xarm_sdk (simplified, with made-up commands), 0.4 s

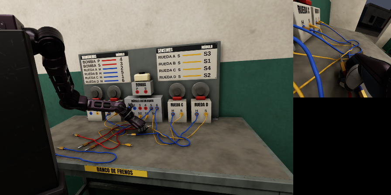R 158 -561 10, 20 -37 -91, -90 -44 -2, 0, tips 14 35 91, 16 41 92, 5 38 52, -8 37 47, -18 35 43. Base. Camera -688 -199 423, 88 -41 -22, -44 -90 -7
arm.set_servo_cartesian([158.2, -560.8, 10.3, -178.6, -24.9, -64.4])
arm.set_gripper_position(0)
arm.move_thumb(13.9, 35.2, 90.8)
arm.move_index(16.3, 40.9, 91.7)
arm.move_middle(5.3, 37.7, 52.1)
arm.move_ring(-8.2, 36.7, 46.6)
arm.move_little(-18.4, 35.4, 42.6)
base.move(0.0, 0.0, 0.0)

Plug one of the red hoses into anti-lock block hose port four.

arm.set_servo_cartesian([158.0, -561.9, 8.8, -180.0, -23.3, -52.6])
arm.move_thumb(16.8, 49.1, 81.7)
arm.move_index(19.3, 27.9, 80.7)
arm.move_middle(5.2, 37.8, 52.0)
arm.move_ring(-8.3, 36.9, 46.3)
arm.move_little(-18.1, 35.5, 42.6)
